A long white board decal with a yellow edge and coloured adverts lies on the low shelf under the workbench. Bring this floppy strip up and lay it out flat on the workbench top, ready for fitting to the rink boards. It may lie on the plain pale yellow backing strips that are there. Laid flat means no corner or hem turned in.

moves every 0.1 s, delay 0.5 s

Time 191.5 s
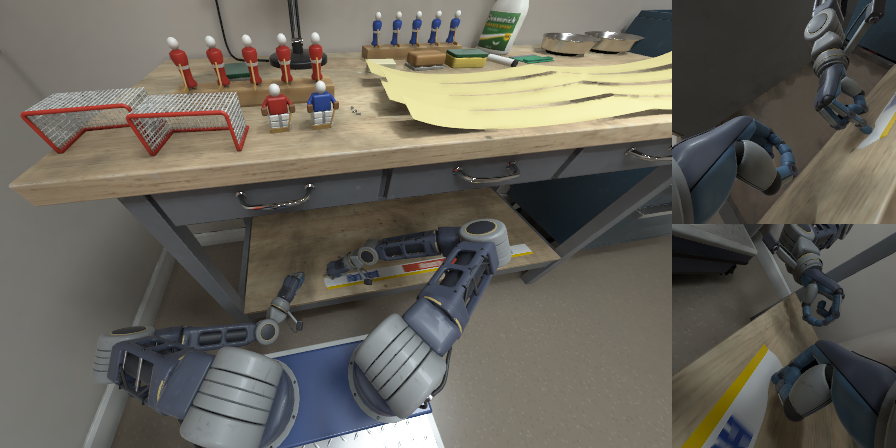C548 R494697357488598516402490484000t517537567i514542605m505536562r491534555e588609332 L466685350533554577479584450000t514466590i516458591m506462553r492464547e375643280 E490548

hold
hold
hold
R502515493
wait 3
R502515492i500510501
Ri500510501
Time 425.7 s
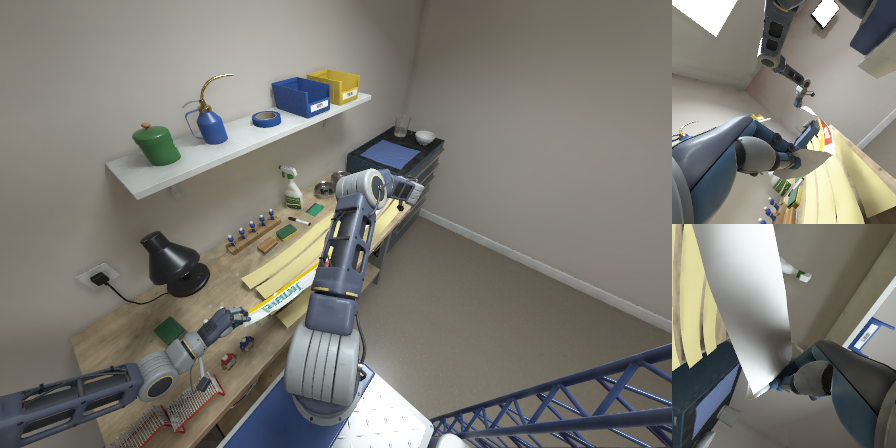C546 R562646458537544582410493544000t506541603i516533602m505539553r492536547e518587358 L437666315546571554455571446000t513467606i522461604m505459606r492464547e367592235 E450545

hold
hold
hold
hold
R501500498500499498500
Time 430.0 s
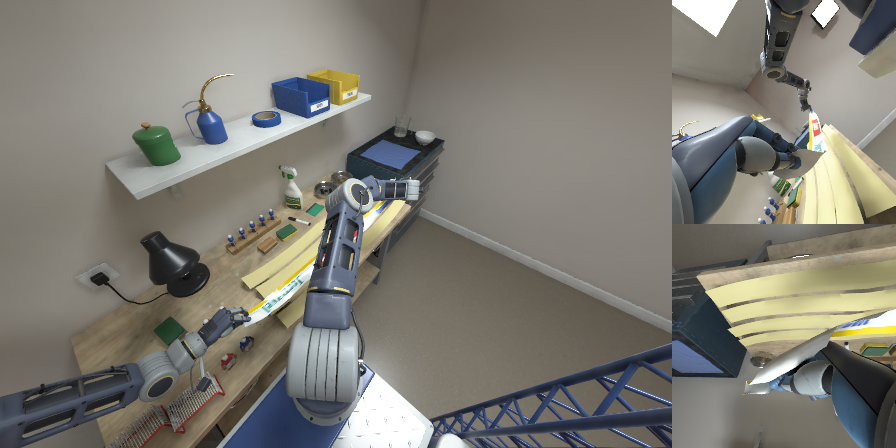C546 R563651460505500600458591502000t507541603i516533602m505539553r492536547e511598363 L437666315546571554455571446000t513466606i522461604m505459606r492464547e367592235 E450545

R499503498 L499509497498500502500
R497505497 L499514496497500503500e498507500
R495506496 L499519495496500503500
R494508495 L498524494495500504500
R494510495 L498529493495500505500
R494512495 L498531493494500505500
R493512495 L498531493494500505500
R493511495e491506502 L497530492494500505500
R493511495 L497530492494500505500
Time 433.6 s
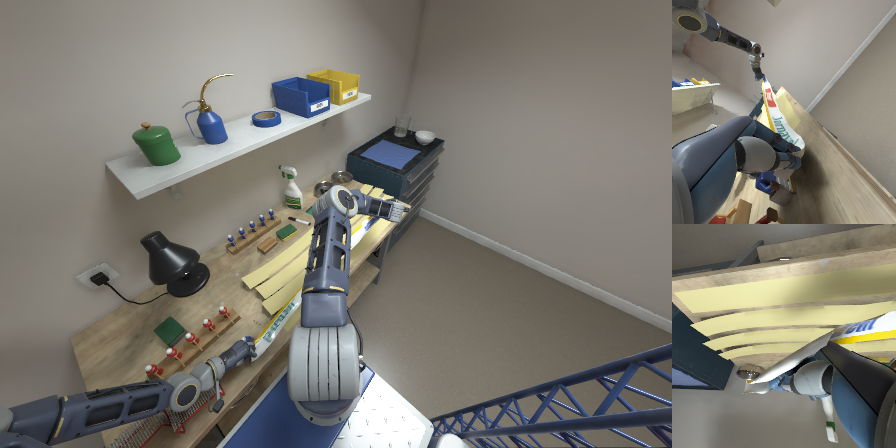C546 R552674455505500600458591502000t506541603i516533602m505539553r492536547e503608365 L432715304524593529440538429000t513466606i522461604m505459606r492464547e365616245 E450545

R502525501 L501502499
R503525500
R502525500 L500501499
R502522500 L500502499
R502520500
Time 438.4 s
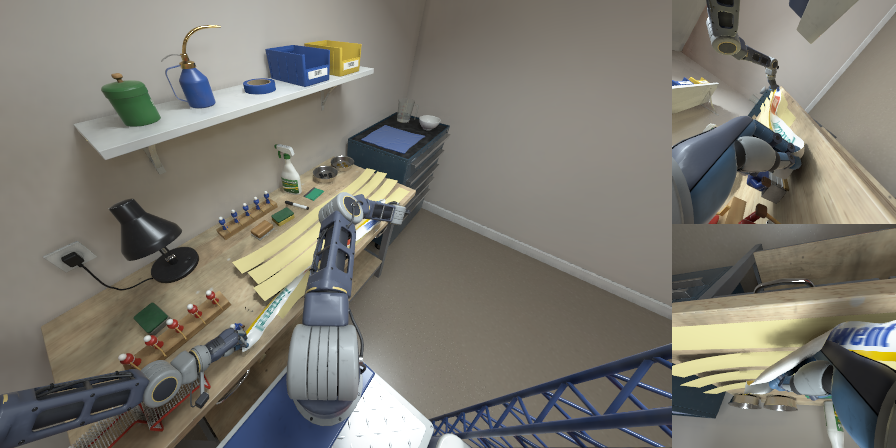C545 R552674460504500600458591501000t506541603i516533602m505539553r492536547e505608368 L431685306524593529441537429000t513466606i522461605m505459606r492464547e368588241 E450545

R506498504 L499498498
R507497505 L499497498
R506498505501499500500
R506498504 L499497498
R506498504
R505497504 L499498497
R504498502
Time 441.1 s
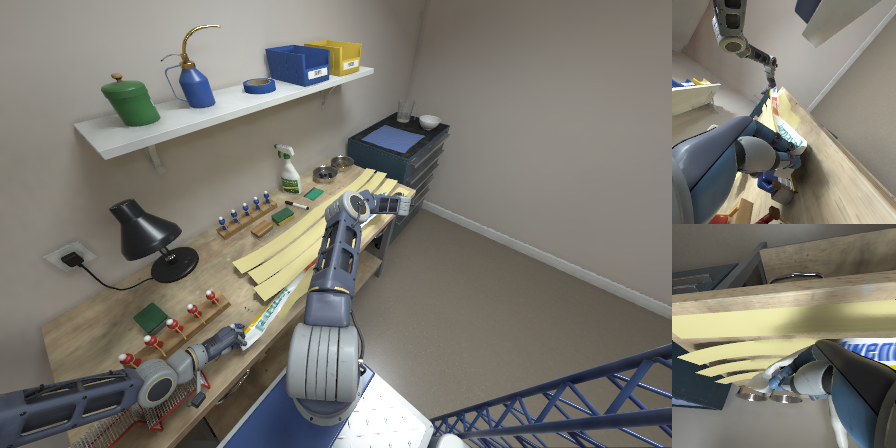C545 R556662463503500600458591502000t506541603i516533602m505539553r492536547e508604367 L431681306524593529441538429000t513466606i522460605m505458607r492464547e369583238 E450545

R499481497 L500492497
R500484497 L500492497
R500488498 L500494498
R500490499 L500496498
R500494499
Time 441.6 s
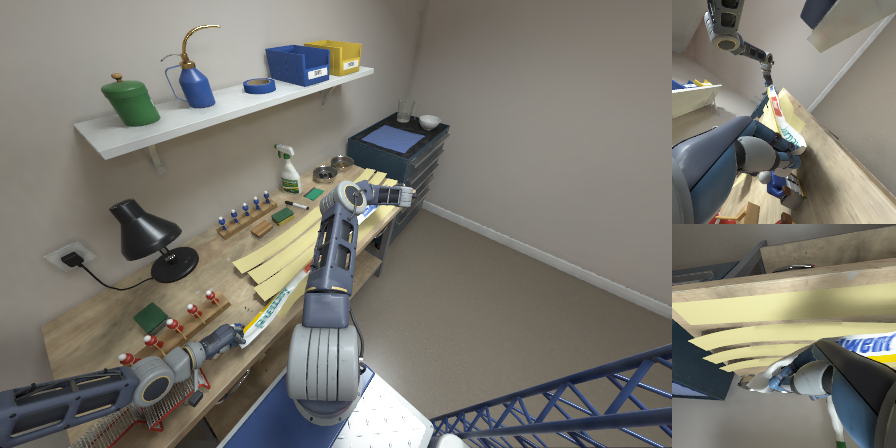C545 R555652462503500600458591502000t506541603i516533602m505539553r492536547e505595366 L431677306524593529441538429000t513466606i523459605m505458607r492464547e370580237 E450545

hold
R500499499
hold
hold
hold
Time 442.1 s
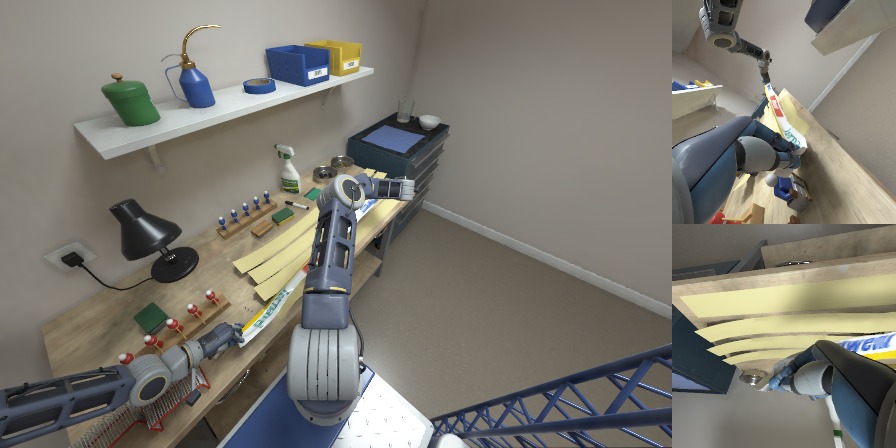C545 R555645462503500600458591502000t506542603i516533602m505539553r492536547e504591366 L431675306524593529441538429000t513466606i522460605m505458607r492464547e371578237 E450545

hold
hold
hold
hold
hold
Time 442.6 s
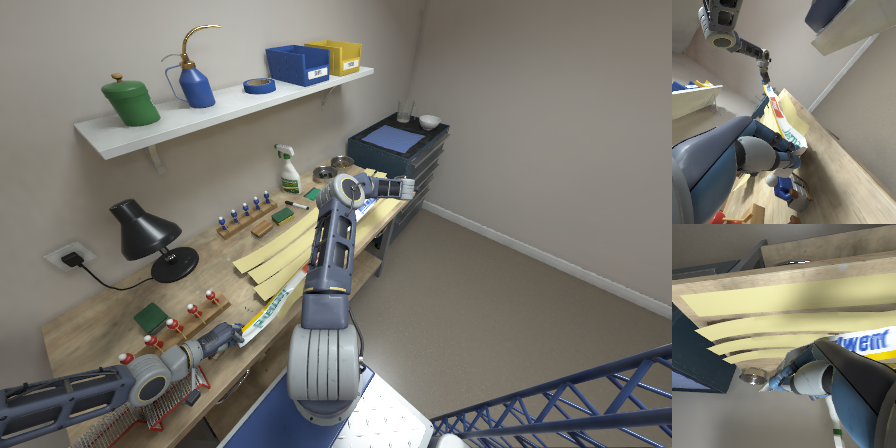C545 R555645462503500600458591502000t506542603i516533602m505539553r492536547e504591366 L431675306524593529441538429000t513466606i522460605m505458607r492464547e371578237 E450545

hold
R500497498 L500497498
R499494498500501501500 L501496498
R498490497 L501495498
R498487496499501501500 L501493499
R497483495499501501500 L501490500501500500500
R495479494499501502500 L501487500
R493475492498502502500 L501485501501500499500
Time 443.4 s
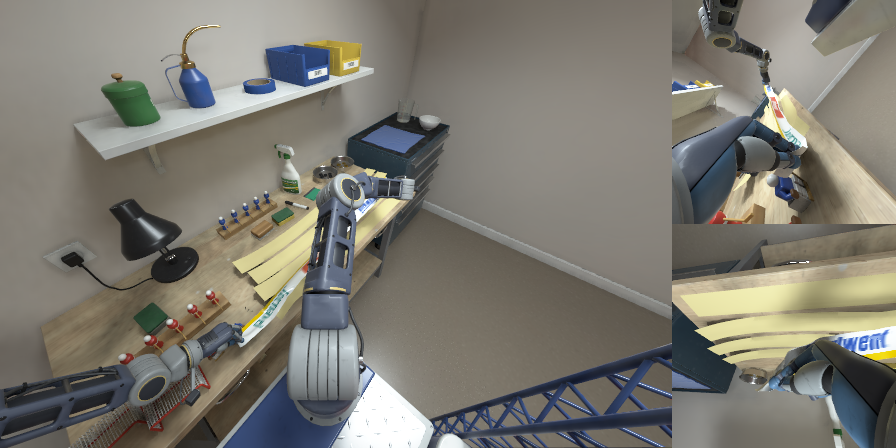C545 R554644462504500600458591502000t506542603i516533602m505539553r492536547e504591365 L431674306524593529441538429000t513466606i522460605m505458607r492464547e371577237 E450545

R492474491498502503500 L502486503
R491471491498502503500 L502485505501500499500
R491469490498502503500 L503484505502500499500
R490468488498503503500e484479490 L504483506502500499500
R489468487497503503500 L505483506501500499500
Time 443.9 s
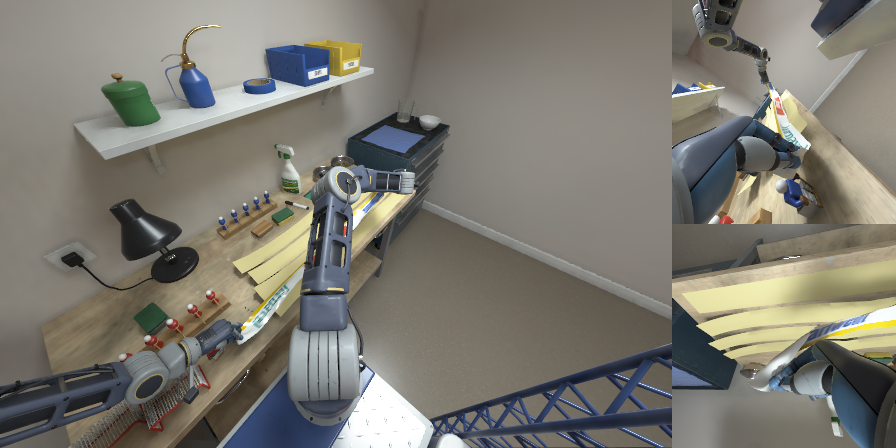C545 R552635459506502600455590501000t506541603i516533602m505539553r492536547e500583363 L431669307524592530441539429000t513466606i522460605m505458606r492464547e373573236 E450545

R488468487497502503500 L505483507501500498500
R488468486498502503500 L505483507502500498500
R487470486498503503500 L505484507
R487471486498503503500 L505485507501500499500
R488473486498502503500 L505486508502500499500
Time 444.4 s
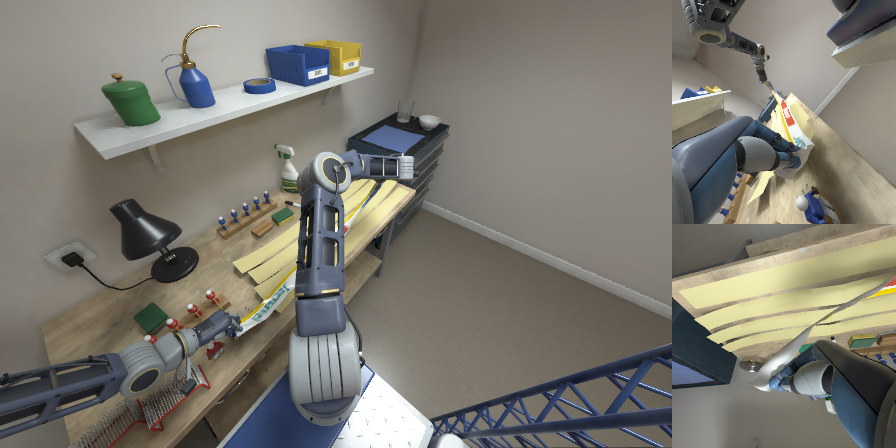C545 R546618453511508599450587499000t506541603i516533601m505539553r492536547e492571358 L433660311526591532442542430000t513466606i522460605m505459606r492464547e376567235 E450545

R489475486498502503500 L505487507
R490479488498502502500 L505489506501500499500
R491481489498501502500 L504490506501500499500
R492485491499501502500 L503492505
R495487492499501502500 L503493504501500500500
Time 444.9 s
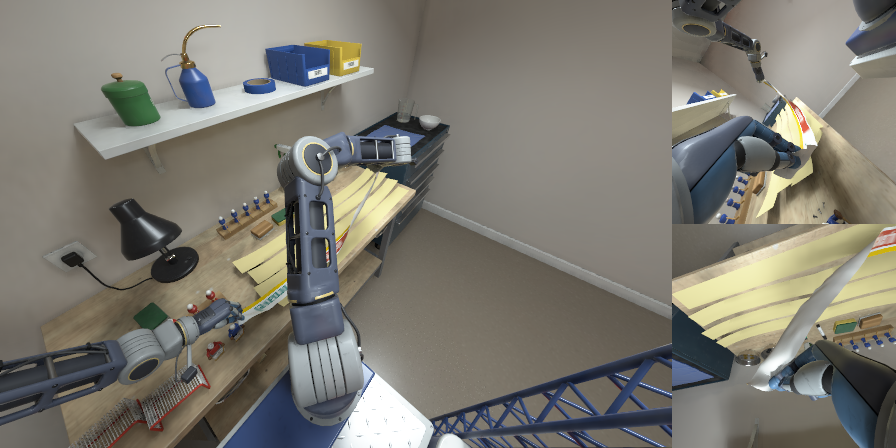C545 R540604447515511598446584498000t506541603i516533601m505539553r492536547e485559350 L435653315528589534443545431000t513466606i522460605m505459606r492464547e380562236 E450545

R496492494 L502496502
R498494496 L502497501
R499496498 L501497500
R500496499 L501496499
R500496499 L501495499
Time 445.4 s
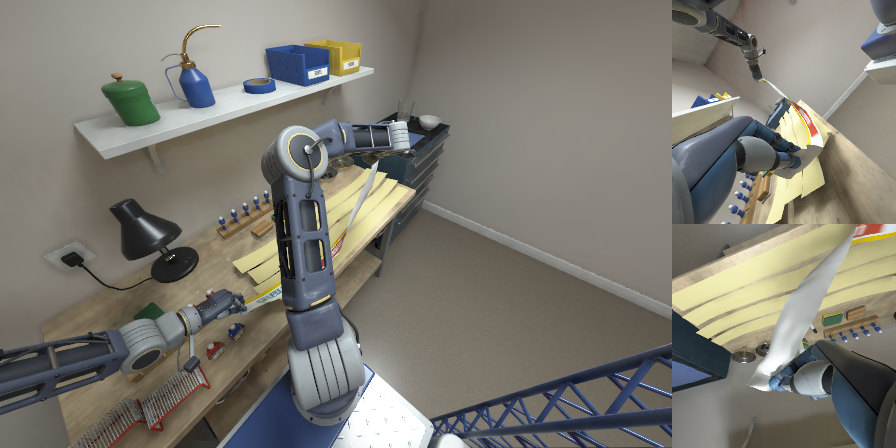C545 R535595441517515597442582497000t506541603i516533601m505539553r492536547e482552343 L437648319529589536443546432000t513466606i522460605m505459606r492464547e382559237 E450545

R501495499 L501495499
R501495499 L500495499
R501495499500501500500 L500494499
R500495499 L501494499
R500496499 L501495499
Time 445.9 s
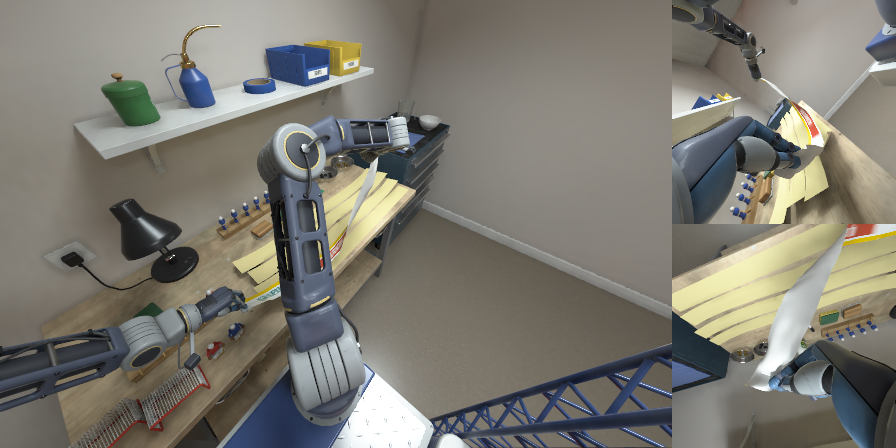C545 R534593441517515597442582497000t506541603i516533601m505539553r492536547e481551342 L437647319529589536444546432000t513466606i522460605m505459606r492464547e383558237 E450545

R501497499
hold
hold
hold
hold
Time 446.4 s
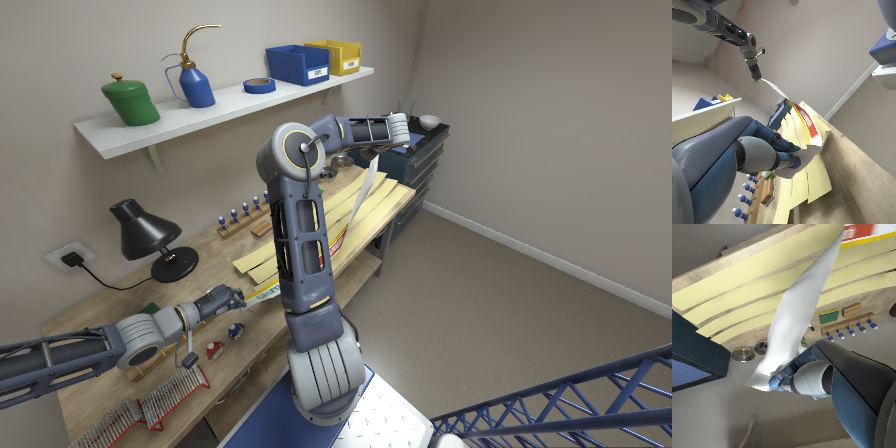C545 R534591441518516597442582497000t506541603i516533601m505539553r492536547e481550341 L437644319529589536444546432000t513466606i522460605m505459606r492464547e385555236 E450545

R502501499501498499500 L501499498
R503502499501497498500e500503504 L502499498e497503498
R505503500502496496500 L503499497e497503498
R506504500503495494500 L503499497
R508506500503493493500 L504499496
R509507501504492492500 L505499495
R509508502504491492500 L506499495
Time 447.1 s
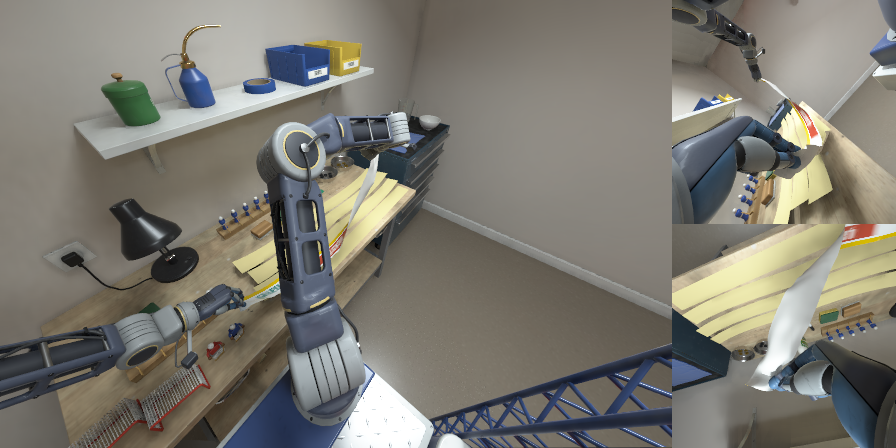C545 R535592441516515598443582497000t506541603i516533601m505539553r492536547e481551342 L437644319529589536444546432000t513466606i522460605m505459606r492464547e384555236 E450545

R509508501504491492500 L505499495
R510508501504491491500 L505499495
R510508501504491491500 L505499495
R509508502504491491500 L505499496
R509507501504492492500 L505499496
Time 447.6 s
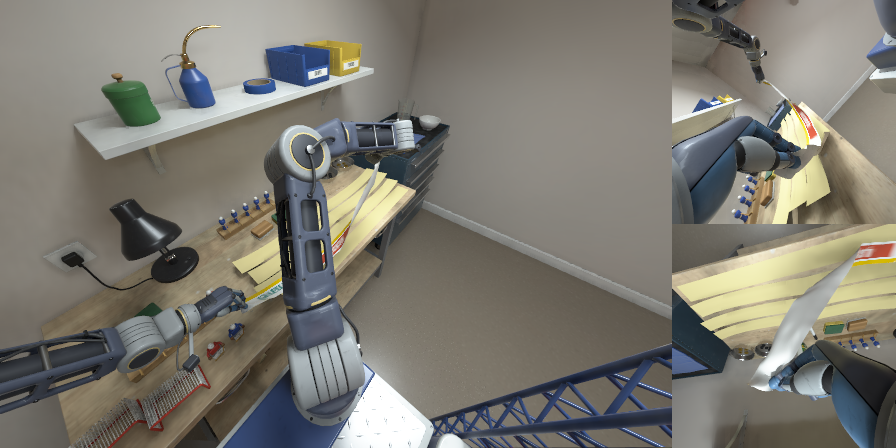C545 R538595442506508600454589496000t506541603i516533601m505539553r492536547e485554345 L439644317529589536444546432000t513466606i522460605m505459606r492464547e384555235 E450545

R508506501504493493500 L504499496
R507505501503494494500 L504499496
R505504500502495495500 L503499497
R504502499501496497500 L502499497
R502500499501498499500
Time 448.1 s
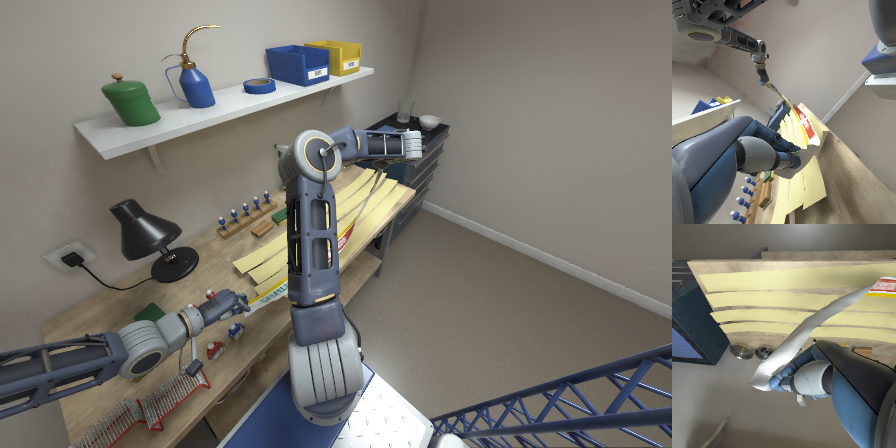C545 R542600443489501599470595496000t506541603i516533601m505539553r492536547e490558349 L441644316529589536444546432000t513466606i522460605m505459606r492464547e385554235 E450545

L501500499
R501499499
hold
hold
hold
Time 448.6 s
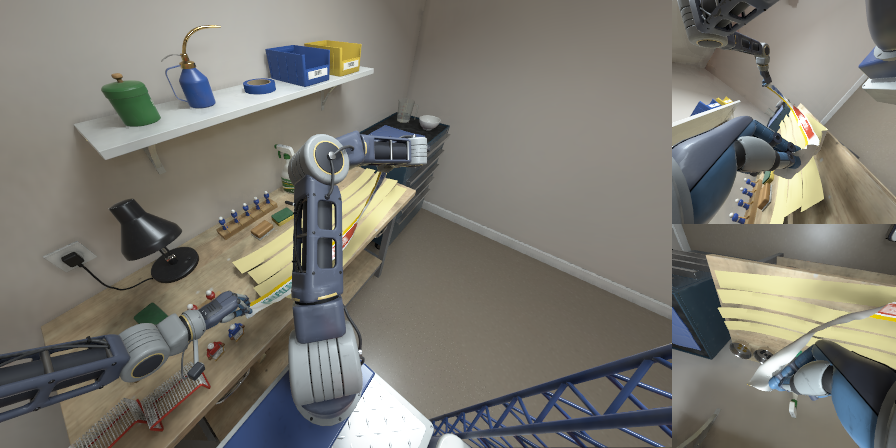C545 R544602444480498598479598497000t506541603i516533601m505539553r492536547e493560351 L443644314529589536444546432000t513466606i522460605m505459606r492464547e386554235 E450545

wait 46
R500506500 L500504499
R499512501 L500508499
R498515501 L500510500
R498514500 L499511500
R498513500 L499511500
R498512501 L499511500
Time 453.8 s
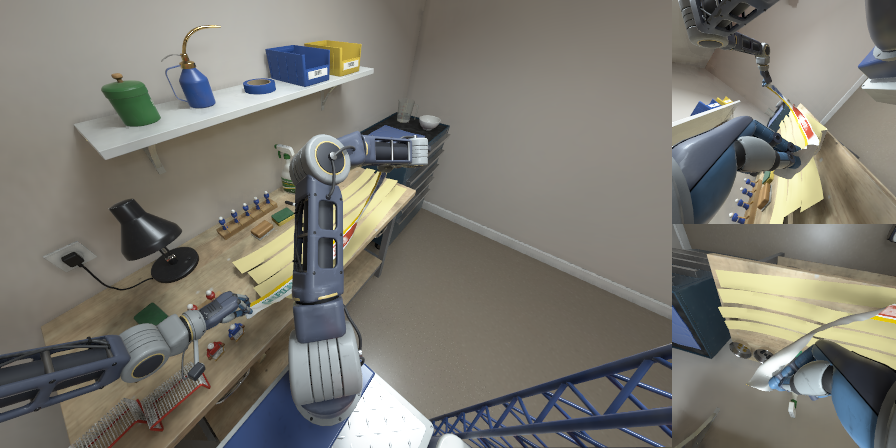C545 R544602444480498598479598498000t506541603i516533601m505539553r492536547e493560351 L443644314529589536444546432000t513466606i522460605m505459606r492464547e385554236 E450545

R499511501 L500511500
R500510500 L499512500
R500508499 L499512500
R500507499 L499512500
R500505500 L499512500
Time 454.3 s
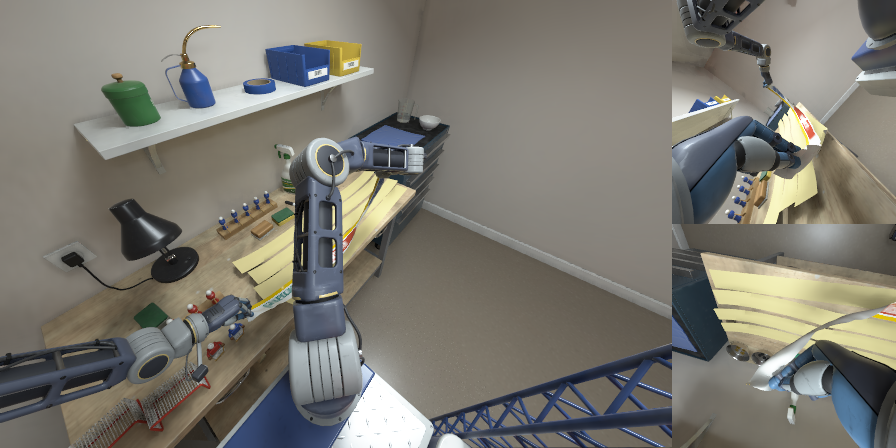C545 R543610445480498598478598498000t506541603i516533601m505539553r492536547e492563353 L442650315529589536443546432000t513466606i522460605m505459606r492464547e382560239 E450545

R500504500 L498513499
R501503500 L496514496499500501500
R501503500e498506503 L495515495
R502503500 L494515494498500501500
R501502501 L494515494
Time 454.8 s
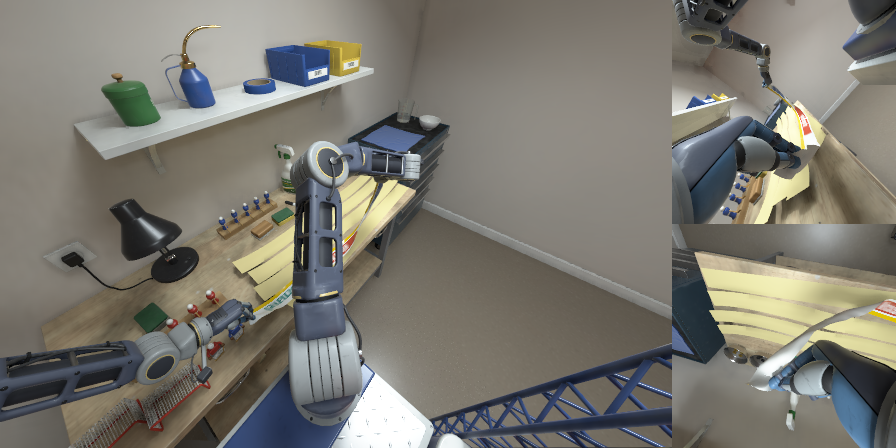C545 R543616445480498598479598498000t506541603i516533601m505539553r492536547e492565355 L441658315529589536444547432000t513466606i522460605m505459606r492464547e378566243 E450545

R502501500 L494514493499500501500
R502502500 L494514493499500501500
R502502501 L494513494499500501500
R501502501 L495513495499500502500
R501502500 L495512496
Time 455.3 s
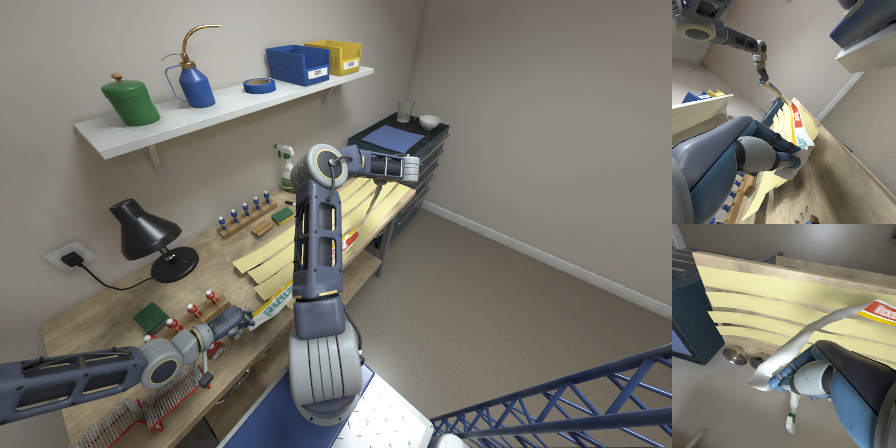C545 R543617446480498598479598498000t506541603i516533601m505539553r492536547e492567356 L439665314529590534443544431000t513466606i522460605m505459606r492464547e375572244 E450545

R502501500 L496511496499500501500
R502501500 L497511496498500501500
R501501500 L497511497
R501501500 L497510497499500501500
L497509497499500502500
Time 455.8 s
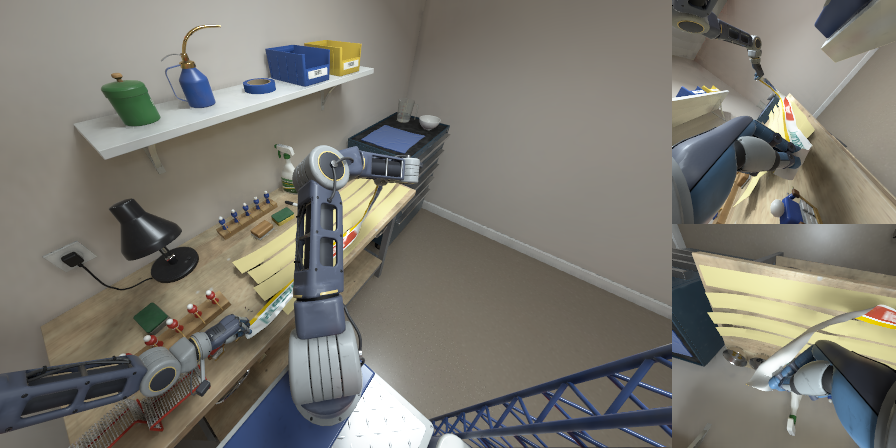C545 R543619447480498598479598498000t506541603i516533601m505539553r492536547e493568357 L435674311526591532442542430000t513466606i522460605m505459606r492464547e372577244 E450545

R502500499 L498508497498500502500
R502501499 L498507497
R501501500 L498507497
R501500500 L498507498
R501500499 L498506498
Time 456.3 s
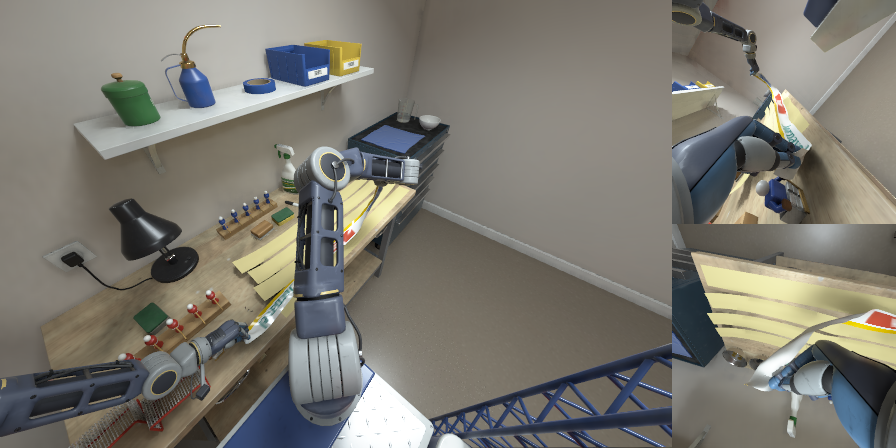C545 R544620447480498598479598498000t506541603i516533601m505539553r492536547e493569357 L433679309525592530441539429000t513466606i522460605m505458606r492464547e371581245 E450545

R502501499 L499505498
L499504498
R501500500 L499503498
hold
hold
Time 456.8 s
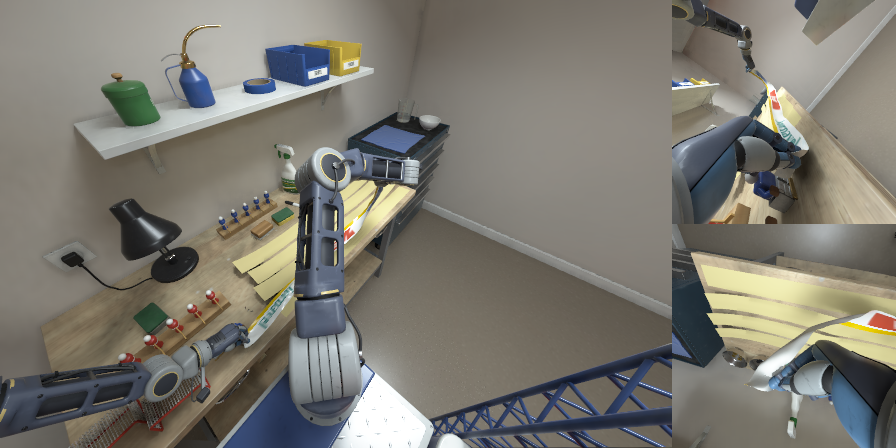C545 R544621448480498598479598498000t506541603i516533601m505539553r492536547e494570357 L432683308524593529441538429000t513466606i522460605m505458607r492464547e370584245 E450545

L500500499
hold
hold
hold
hold
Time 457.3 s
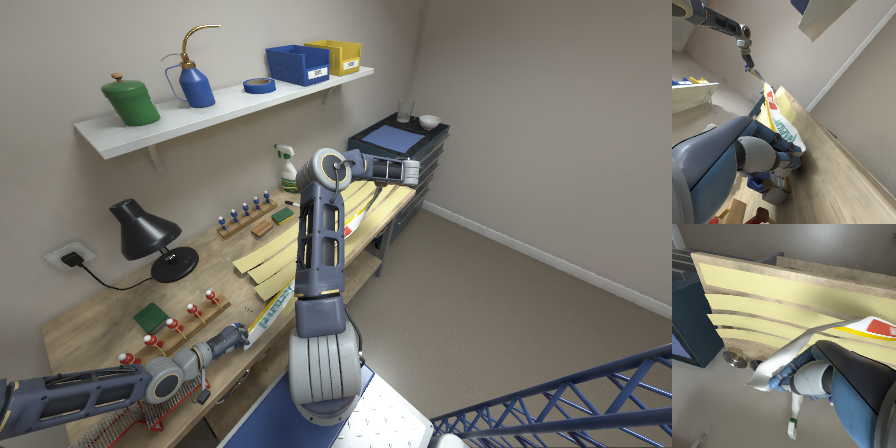C545 R544621448480498598479598498000t506541603i516533601m505539553r492536547e494570358 L431685308524593529441538429000t513466606i522460605m505458607r492464547e369585245 E450545

hold
hold
hold
L500499498500501501500
L500499499500502501500
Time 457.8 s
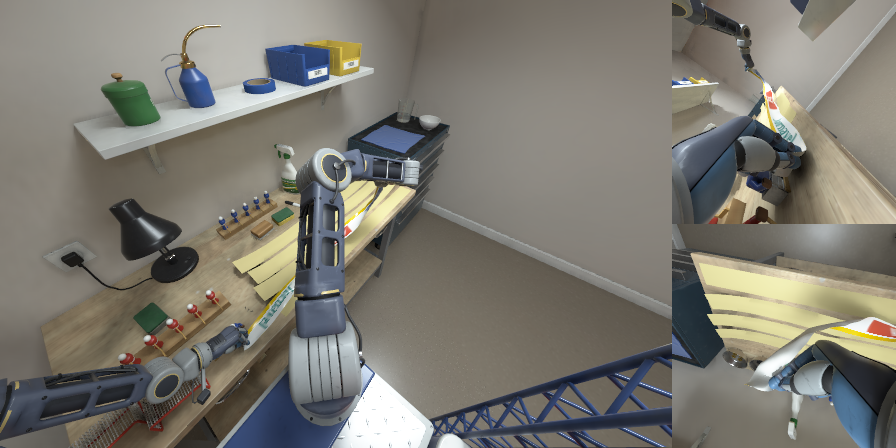C545 R544621448480498598479598498000t506541603i516533601m505539553r492536547e494570358 L431686308524593529441538429000t513466606i522460605m505458607r492464547e369586245 E450545

L500498499500504500500
L500497499500505500500
L500497499500506500500
L500497499500507500500e503495505
L500497499500507500500
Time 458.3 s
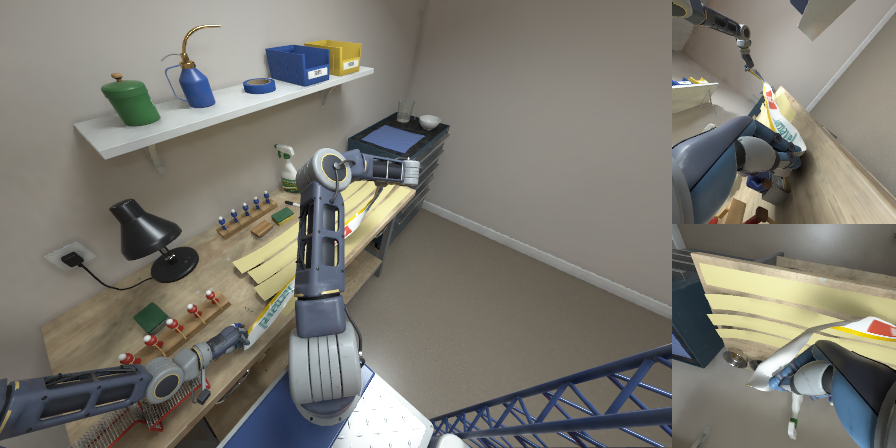C545 R544621448480498598479598498000t506541603i516533601m505539553r492536547e494570358 L431686308524593529440537429000t513466606i522460605m505458607r492464547e369585246 E450545

L500497499500507500500
L500497499499507500500
L500497499499506500500
L500498498500505500500
L500498498
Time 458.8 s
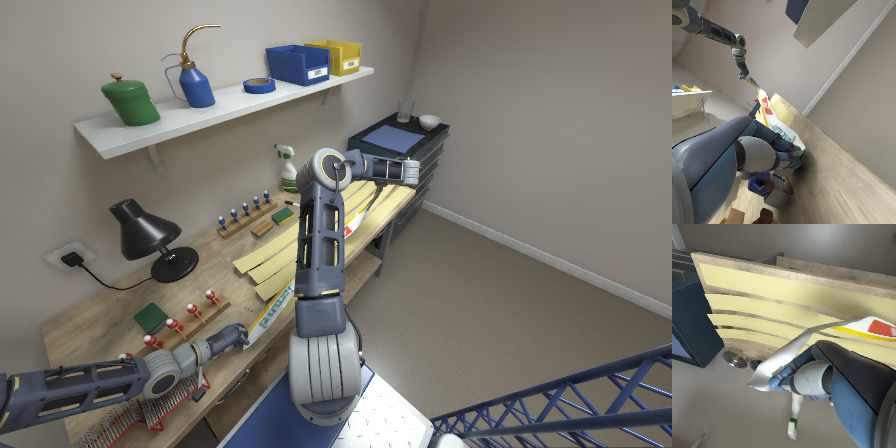C545 R544621448480498598479598498000t506541603i516533601m505539553r492536547e494570358 L431685308527593526433538436000t512466606i522460605m505458607r492464547e371584248 E450545

hold
L500498498500501501500
hold
hold
R499500500 L500498498500499500500
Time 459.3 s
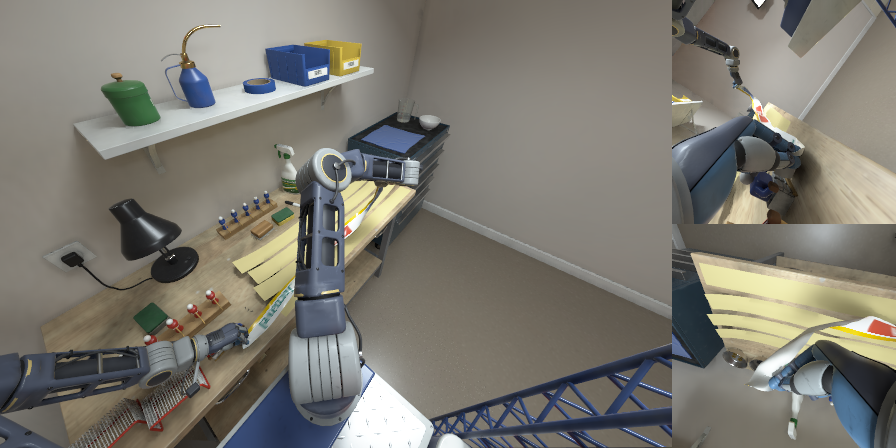C545 R544621448480498598479598498000t506541603i516533601m505539553r492536547e494570358 L431685308530593523427538443000t512466606i522460605m505458607r492464547e374580254 E450545

R496501503 L500498498500498500500
R494502505500501500500 L500499497500497500500
R492503507 L500499497500496500500
R490505510500501500500 L500499498500495500500e493507487
R488506512500502500500 L500499498500494500500e491509483
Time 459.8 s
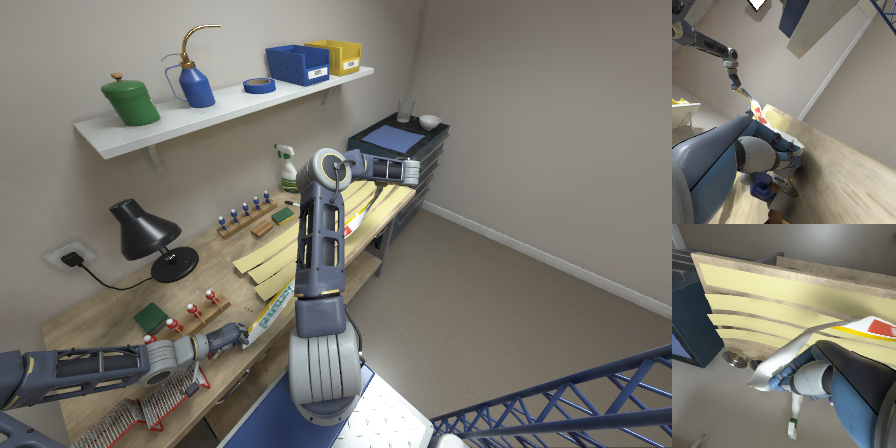C545 R544621448480498598479598498000t506541603i516533601m505539553r492536547e494570358 L431684309529593523426537444000t512466606i522460605m505458607r492464547e374580254 E450545

R487506512500502500500 L500499498500493500500
R487506512500502500500 L500499498500493500500
R488506512 L500499498500494500500
R488506512500502500500 L501499498500494500500e494511485
R488507512 L501498498500493500500
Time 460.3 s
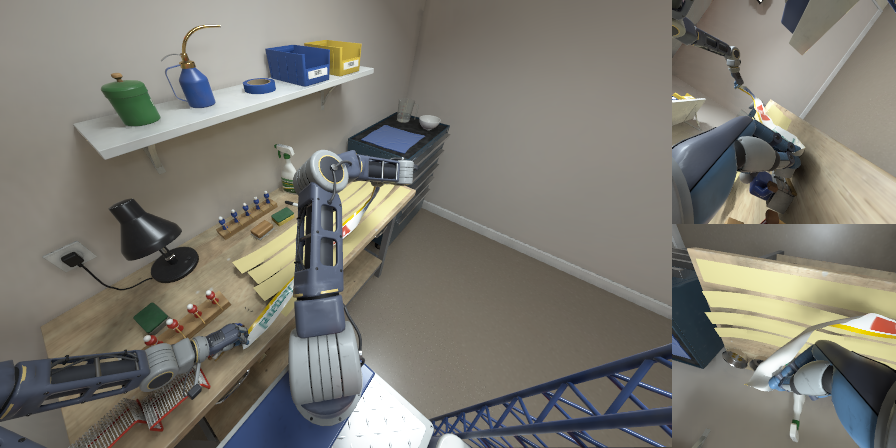C545 R540624453482498598479598498000t506541603i516533601m505539553r492536547e491573359 L431685308528593525431537438000t512466606i522460605m505458607r492464547e371584248 E450545

R487507512501502500500 L501499498500493500500e498504494
R488506512501502500500 L501499498500493500500
R488506512 L501499498500493500500
R490505511500501500500 L500499498500494501500
R491504508500501500500 L500500498500495500500
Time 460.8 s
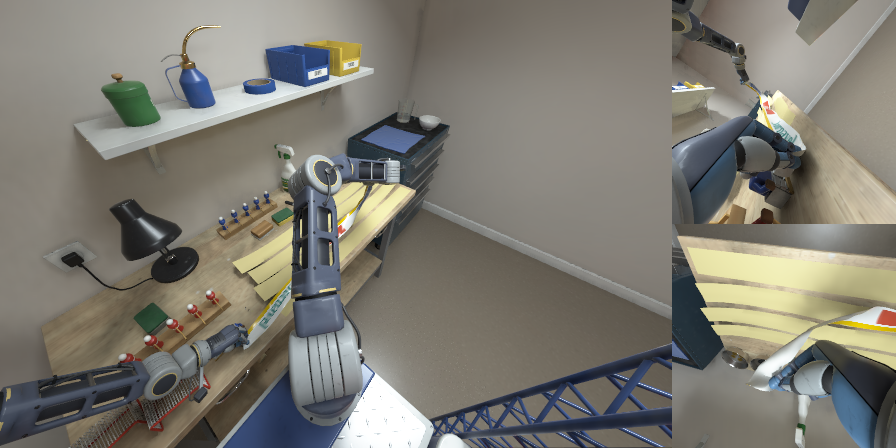C545 R533628460485499599479598498000t506541603i516533601m505539553r492536547e488577360 L431685308525593528439537430000t513466606i522460605m505458607r492464547e367589240 E450545

R494503506500501500500 L500499498500497500500
R496502504500501500500 L500499498500497500500
hold
hold
hold
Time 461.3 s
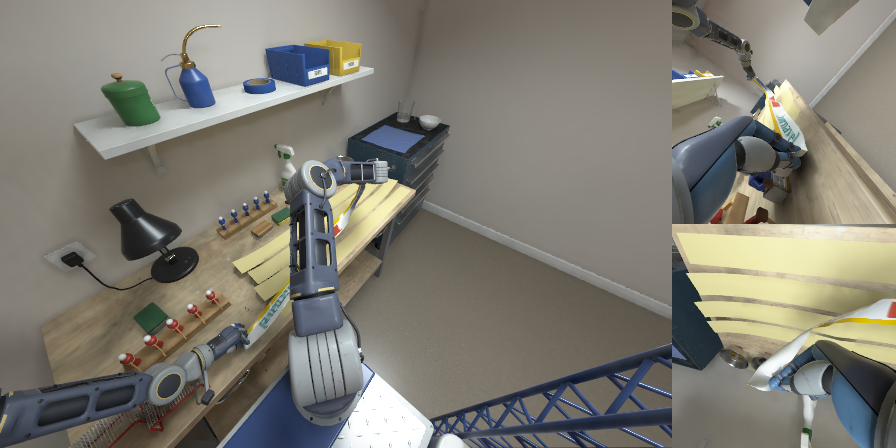C545 R527632467487498599479598499000t506541603i516533601m505539553r492536547e485581362 L431685308521593531448537423000t512466606i522461605m505458607r492464547e368587243 E450545

hold
hold
R503499500
R505499500500501500500 L500498499
R508499500 L500497499500501500500
R511499500500501500500
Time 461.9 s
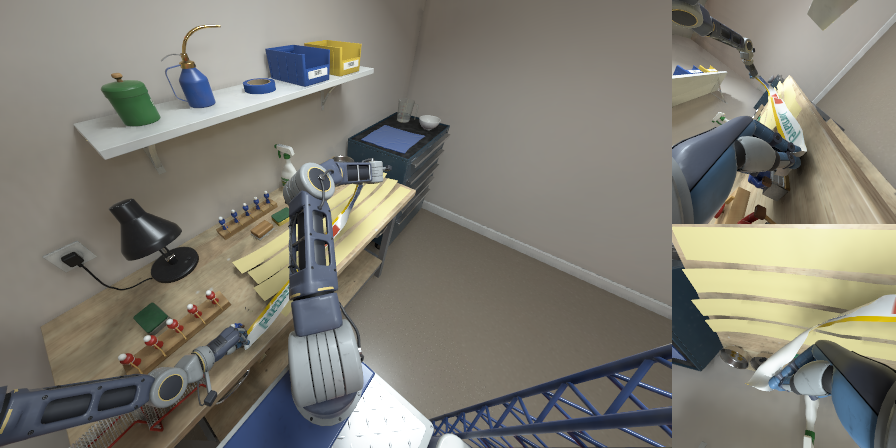C545 R525633468488498599479598499000t506541603i516533601m505539553r492536547e485582362 L431685308520593531450537422000t512466606i522461605m505457607r492464547e369587244 E450545

R514499501500502500500 L501496498501501500500
R516499502500502500500 L501495498
R517500502500502500500 L500495498500501500500
R517500502500502500500 L500496498500501500500
R517500502500502500500 L500496498500501500500
R517499502501502500500 L500496497500501500500
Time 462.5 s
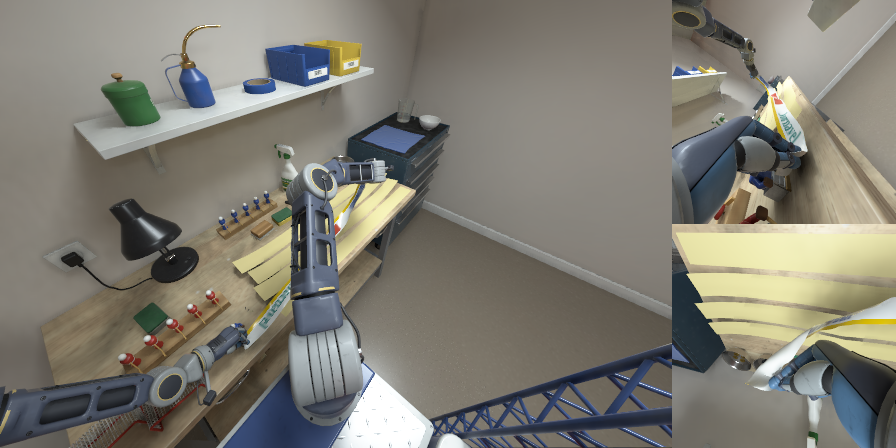C545 R529633469490498599479598500000t506541603i516533601m505539553r492536547e488583363 L431685308521593531449538422000t512466606i522460605m505458607r492464547e369587243 E450545

R517499501501502500500 L500495497501501500500
R516499501500502500500 L500495497
R517500501500502500500 L500495497500501499500
R517500502500502500500 L500495497500502499500
R515499502500502500500 L500495496
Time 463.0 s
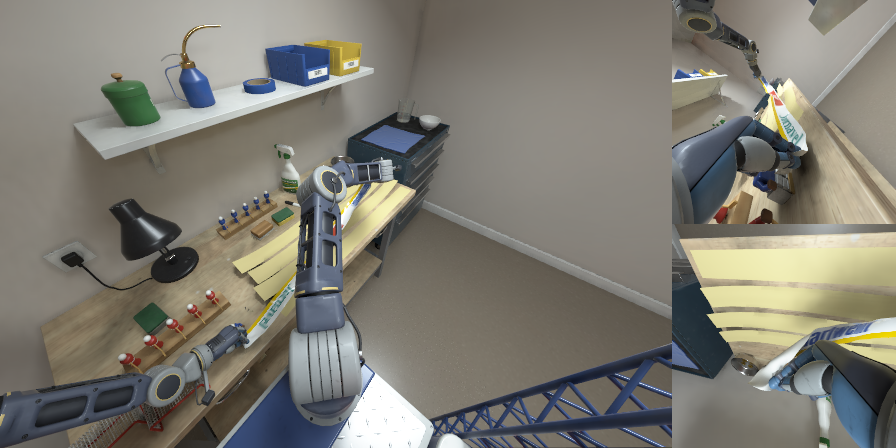C545 R538633471494499600479598500000t506541603i516533601m505539553r492536547e494586364 L431683308521592532448538424000t512466606i522460605m505457607r492464547e368586241 E450545

R514499501500502500500 L500495497500501500500
R512499500 L500495497500501500500
R511499501501501500500 L499495497500501500500
R509498501501502500500 L499496496500501500500
R508498501 L500496496500501500500
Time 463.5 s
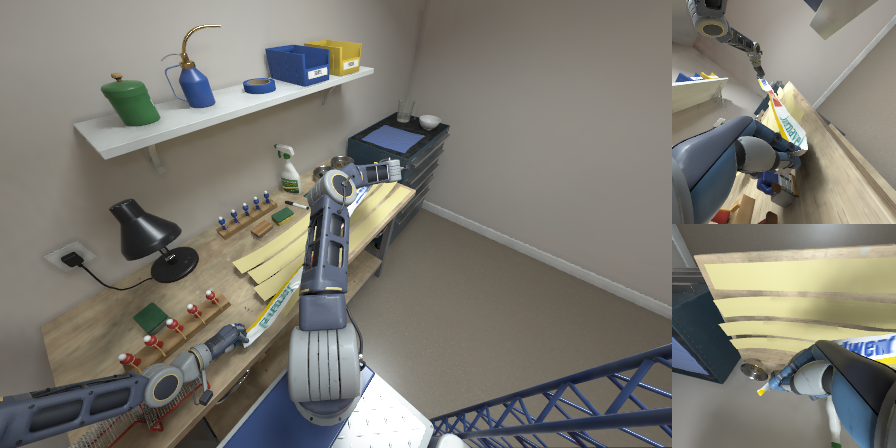C545 R547634472498498600479598501000t506542603i516533601m505539553r492536547e501589365 L431682308523592533447540425000t512465606i522460605m505457607r492464547e368587239 E450545

R507498500
R506499500
hold
hold
hold
